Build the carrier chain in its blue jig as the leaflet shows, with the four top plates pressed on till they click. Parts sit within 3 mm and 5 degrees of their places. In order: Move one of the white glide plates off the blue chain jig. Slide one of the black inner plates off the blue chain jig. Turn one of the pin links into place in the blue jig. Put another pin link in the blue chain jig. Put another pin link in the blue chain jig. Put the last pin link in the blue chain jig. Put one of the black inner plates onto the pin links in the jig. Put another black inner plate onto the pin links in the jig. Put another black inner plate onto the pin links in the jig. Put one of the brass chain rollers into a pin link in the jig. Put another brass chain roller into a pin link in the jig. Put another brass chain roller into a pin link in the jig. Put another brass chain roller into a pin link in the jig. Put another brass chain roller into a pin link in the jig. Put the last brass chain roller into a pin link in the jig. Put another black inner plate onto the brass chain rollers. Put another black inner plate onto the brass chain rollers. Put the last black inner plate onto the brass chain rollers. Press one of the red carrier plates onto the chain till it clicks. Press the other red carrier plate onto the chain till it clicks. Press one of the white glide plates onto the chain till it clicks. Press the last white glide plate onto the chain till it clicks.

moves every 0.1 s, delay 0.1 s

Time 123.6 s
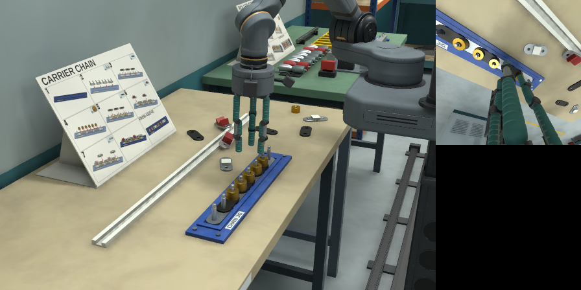C523 R524631572499600499426500567046e560519599

R518498552501508499500
R518498551501508499500
R518498551501509499500
R518499552501509499500
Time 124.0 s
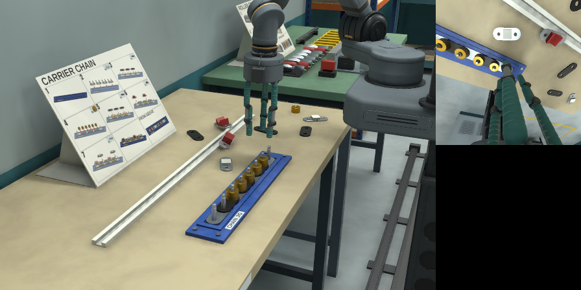C523 R532630594499600499435500576046e568514613

R518500552501508499500
R518501552501508500500
R518501552501509500500
R519501552500509499500
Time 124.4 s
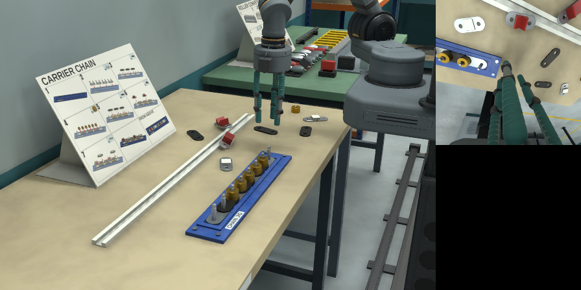C523 R539631614499600500444500583046e577511625

R519502552500508499500e519499526
R519503552501508500500
R518503552501509500500
R518503552501509500500
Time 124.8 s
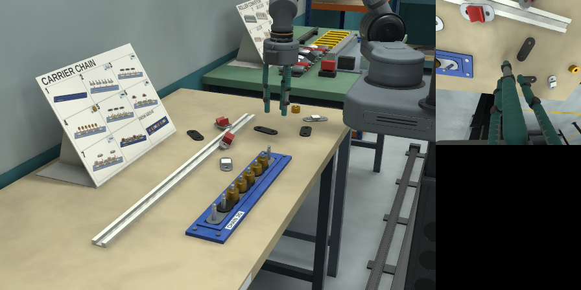C523 R548631636499600499455501589046e584511636

R518505552501509499500
R518505552502508499500
R518506552502508500500
R518508551501509500500
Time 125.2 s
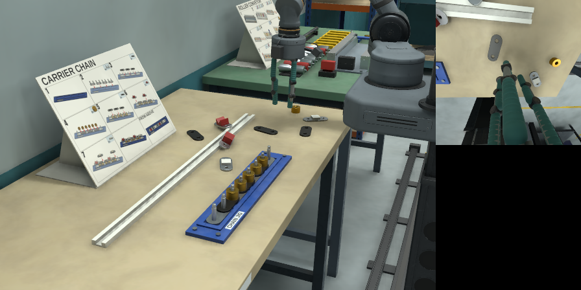C523 R558634661500600499468501595046e589513647

R518509552501509500500
R518511551501509500500
R517512548501509500500
R515514542501509499500e507515525
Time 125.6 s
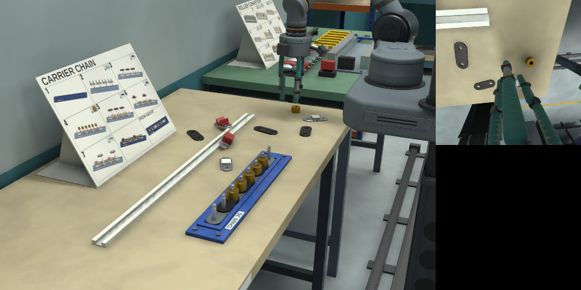C523 R566638682499600499481501598046e592517660

R511516534502508499500
R507516522502506500500
R503514512501504500500
R500509505501502500500
